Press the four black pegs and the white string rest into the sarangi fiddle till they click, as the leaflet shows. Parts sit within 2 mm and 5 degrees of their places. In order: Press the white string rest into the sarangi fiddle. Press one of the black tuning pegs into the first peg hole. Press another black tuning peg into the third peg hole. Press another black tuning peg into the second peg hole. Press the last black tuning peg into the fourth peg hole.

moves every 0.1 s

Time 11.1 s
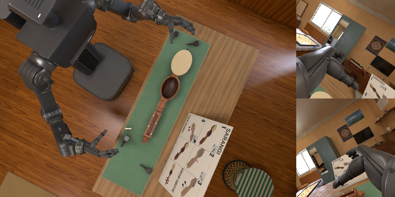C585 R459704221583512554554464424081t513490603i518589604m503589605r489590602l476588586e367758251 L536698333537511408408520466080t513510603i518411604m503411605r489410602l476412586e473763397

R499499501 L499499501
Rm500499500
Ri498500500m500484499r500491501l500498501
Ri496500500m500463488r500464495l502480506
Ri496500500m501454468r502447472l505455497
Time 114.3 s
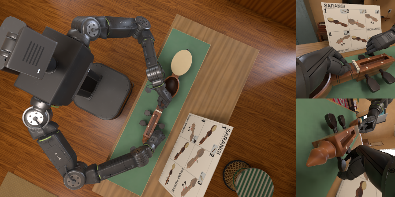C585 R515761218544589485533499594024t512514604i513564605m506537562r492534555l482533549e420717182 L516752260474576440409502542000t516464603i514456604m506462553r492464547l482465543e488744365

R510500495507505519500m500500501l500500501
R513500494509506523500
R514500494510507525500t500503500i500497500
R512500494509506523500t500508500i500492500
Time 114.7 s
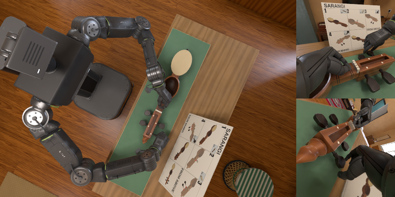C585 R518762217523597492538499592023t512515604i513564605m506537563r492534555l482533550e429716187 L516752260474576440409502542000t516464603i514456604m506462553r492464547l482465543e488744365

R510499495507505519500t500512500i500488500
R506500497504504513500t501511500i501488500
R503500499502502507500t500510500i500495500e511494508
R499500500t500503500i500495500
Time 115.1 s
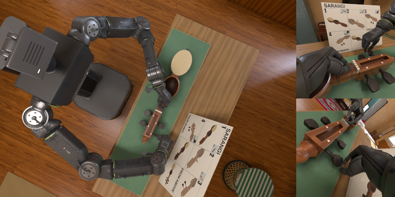C585 R520762216505600498543500590004t513527605i513551605m506537563r492534555l482533550e437714193 L516752260474576440409502542000t516464603i515456604m506462553r492464547l482465543e488744365

R495500502501500501500t500503500i500497500
R491499503501500500500t501503499i501494499m500500499
R489499505502500499500t500501500i500499500m499500500
R487499505t501503499i501496499
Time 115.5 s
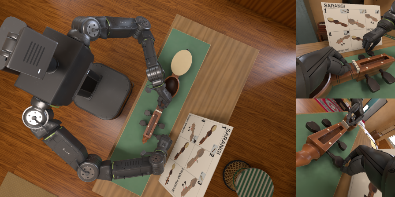C585 R518761217505600498543499590000t512530604i513548606m505537562r492534555l482533550e435713191 L516752260474576440409502542000t516464603i515456604m506462553r492464547l482465543e488744365

R487500506502500499500t501507498i501492497m500500498r500500498l500500498
R487500505i501492497l501500498
R488501505502500500500i501492497m500500497r500500497
R490500503t503503499i501494498m500500497l501500498
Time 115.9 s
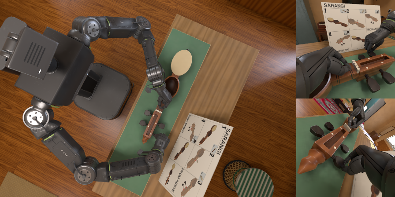C585 R515761218506600500543497590000t510534603i513547605m505537560r492534553l482533548e431714188 L516752260474576440409502542000t516465603i515457604m506462553r492464547l482465543e488744365

Rr500500498
R495500502m500500497r500500498l500500498
Rt504502500r500501498
Rm500500498l500501499
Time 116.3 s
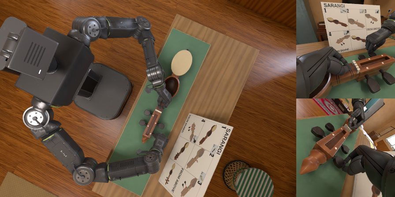C585 R514761218507600501543497590000t509534603i513547605m505537556r492534550l482533546e430715187 L516753260474576440409502542000t517465603i515457603m506462553r492464547l482465543e488744366

hold
Rt504501500i501495498
Rt504500500i501496499
Ri501497499m500500501
Rt503494501i500502500m500500502r500500501l500500501
Rt503485502i499512501r500499502l500500502
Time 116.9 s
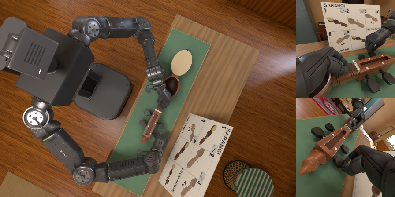C585 R514761218507600501543497590000t509531603i513549605m505537557r492534551l482534546e430715187 L516753260474576440409502542000t517465603i515457603m506462553r492464547l482465543e488744366

Rt503479501i499519500m500498504r500498503l500500503
Rt504482501i500518500m500499504r500499503
Rt502488500i500512499
Rt500496500i500504500m500501502l500500501 Lt497495498
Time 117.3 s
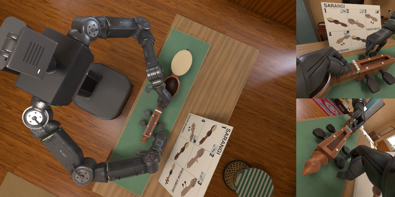C585 R513761219506600501543497590030t513510605i513569605m505536561r492533554l482534549e430715187 L516752260474576440409502542000t517465603i515457603m506462553r492464547l482465543e488744365

Rr500500501
Ri500498500
R501500499t500501500r500501501
R502500499r500501501l501499501
R502500500498500501500
R501500501496500502500
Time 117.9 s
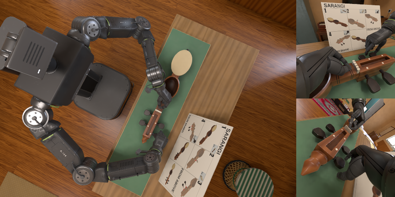C585 R513761219506600501543497590029t513511605i513568605m505537562r492534555l482533550e430715188 L516753260474576440409502542000t517465603i515457603m506462553r492464547l482465543e488744365

R498500502493500503500
R497500503490500504500t500502500i500497500
R496501503490500505500t500505500i500495500
R496501504491500505500i500495500
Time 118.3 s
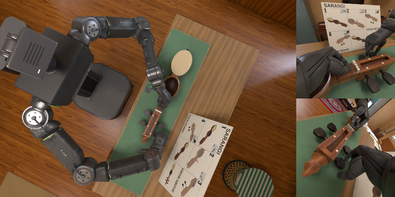C585 R513761219502600492543507590025t513513605i513565605m505537562r492534555l482533550e432712188 L516753260474576440409502542000t517465603i515457603m506462553r492464547l482465543e488744365

R497500503493500503500t500505500i500495500
R498500502496500502500t500504500i500495500
Rt500505500i500495500
Rt500505500i500495500
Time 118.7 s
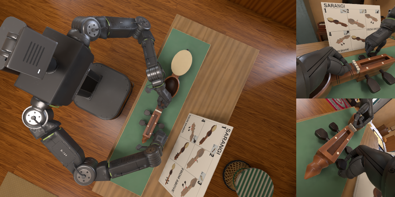C585 R512761220499599486543513589017t513518605i513560606m505537562r492534555l482533550e433711188 L516753260474576440409502542000t517465603i515457603m506462553r492464547l482465543e488744365

Rt500505500i500499500
Rt500506498i501493498
Rt501517495i502482494m500500498r500500498l500500498
Rt503527490i505472489m500500497
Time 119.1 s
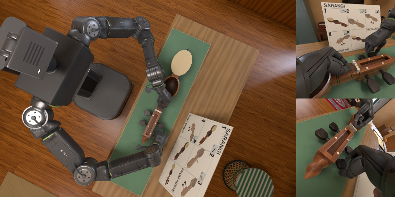C585 R512761220499599486543513589014t513520604i512558605m505537561r492534554l482533549e433711188 L516753260474576440409502542000t517465603i515457603m506462553r492464547l482465543e488744365

R500500499502500499500t503528489i505472488r500500497l500500498
R500500499504500498500t503529489i505472488m500500497l501500498
R500500498508500496500r500500498
R499500498510500495500t503528489m500500497r500500498l500500498e490506494
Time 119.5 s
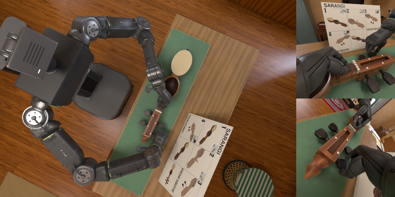C585 R512761220502600491543508590013t513521604i514557605m505537558r492534552l483533547e432712188 L516753260474576440409502542000t517465603i515457603m506462553r492464547l482465543e488744365

R498500498512500495500i504471488r500500498l500500498
R498500498511500495500
R498501499509500496500m500500498r500500498l500500498
hold
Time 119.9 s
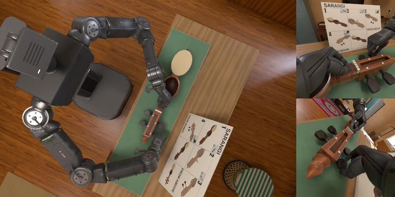C585 R511761220507600502543495590013t512521604i512558605m505537555r492534549l482533544e429714186 L516753260474576440409502542000t517465603i515457603m506462553r492464547l482465543e488744365

R500501500501500499500
R500500500498500501500m500501498r500501499l500501499
R500500501496500502500
R500500501496500502500
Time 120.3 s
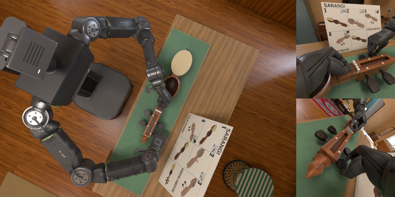C585 R511761220506600500543497590014t512521604i512557605m505538553r492534548l482534543e428714186 L516753260474576440409502542000t517465603i515457603m506462553r492464547l482465543e488744365

R500500501497500502500
R500500500r499501499l500501500
hold
hold
Rt503522493i504478492 L497511499
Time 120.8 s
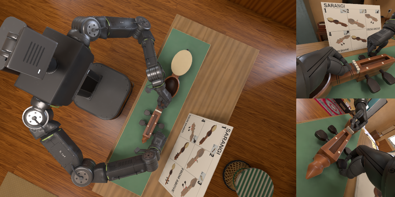C585 R511761220505600498543500590014t512521604i512557605m505538553r491535547l482535543e429714186 L516753260474576440409502542000t517465603i515457603m506462553r492464547l482465543e488744365

R501500500t501508498i501492498 L497506500t497495498i500503499
R501498499t500499500i500501500 L497495502t496503500i499496501m500501501r500501501l500500501
R501494499t500499500i500501500 L495482507t496517502i498482503m500501503r500503503l500501503
R499483499499500499500t499499500i500501500 L490466517t497527502i498474502m500501505r500502507l501502506
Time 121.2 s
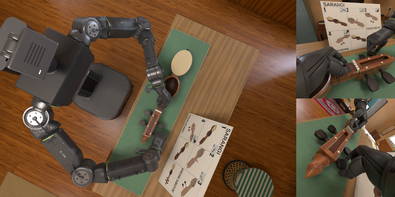C585 R512761219505600498543500590017t513519604i512560605m505538553r491535547l482535543e429713186 L516752260473577442409500542000t514470604i514451605m506463554r492465549l482465544e488744365

R495471500498500498500 L483453528t499524501i499477501m499501507l500501503
R485458500497500494500t500496500i500503500 L476452539m499501506
R473448499495500490500t500490500i500509500m500499504r500499504l500499503e470477477 L472455543m500500504r500500502l500500501
R459444497494500486500t500488500i500512500m500500505r500499503e452475470 L475466537
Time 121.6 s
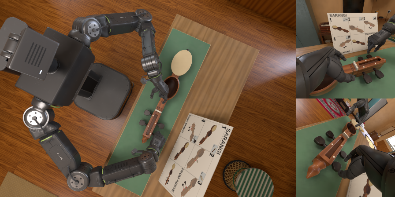C585 R509750219510599495543500590023t512515604i512564605m505537554r491535548l482535544e425709182 L510737271474577441409501542034t513493605i513429606m505464562r492466554l482466547e489737374

R449445495492500484500m500500505r500499506l501498503 L481476527
R449454495493500485500t501496500m500500505l501499503 L488487516l500501502
R457465496494499488500m500499504r500500504l501499502 Ll500500501
R472478498m500499503 Ll500500501
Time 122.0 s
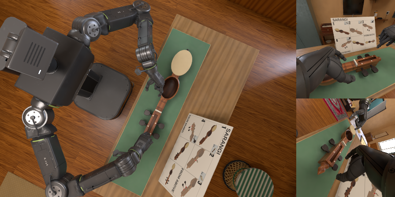C585 R495734217526596487544500590035t513507604i512572605m505537561r491534554l482533548e408702174 L505731277473577442409501542035t513494605i513428606m505463562r492466555l482467549e488732381

R485489499l500500501
R494496500500500499500l500500501
Rl500500501
Rl500500501
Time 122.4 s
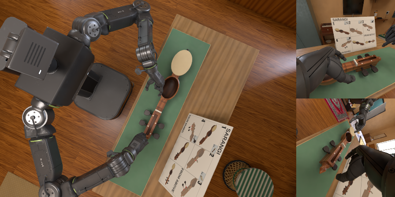C585 R491731217529595486543500590035t513507604i512572605m505536562r491534555l482532549e404701173 L506731278473577442409500542035t513494605i513428606m505463562r492466555l482467550e488732381

hold
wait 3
R498500501
hold
hold
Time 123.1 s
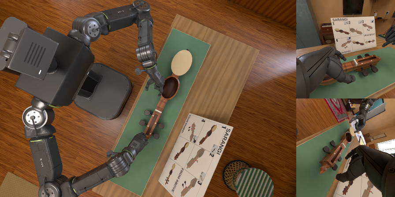C585 R491731217529595486543500590035t513507604i512572605m505536562r491534555l482533550e403701173 L506731278473577442409500542035t513494605i513428606m505463562r492466555l482467550e488732381

hold
hold
hold
hold
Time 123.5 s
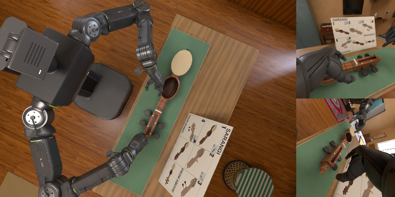C585 R491731217529595486543500590035t513507604i512572605m505536562r491534555l482533550e403701173 L506731278473577442409500542035t513494605i513428606m505463562r492466555l482467550e488732381

hold
hold
hold
hold
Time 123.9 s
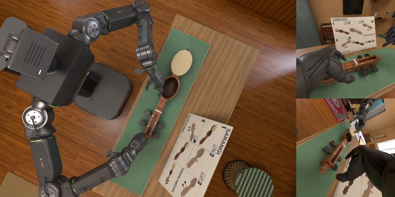C585 R491731217529595486543500590035t513507604i512572605m505536562r491534555l482533550e403701173 L506731278473577442409500542035t513494605i513428606m505463562r492466555l482467550e488732381

done
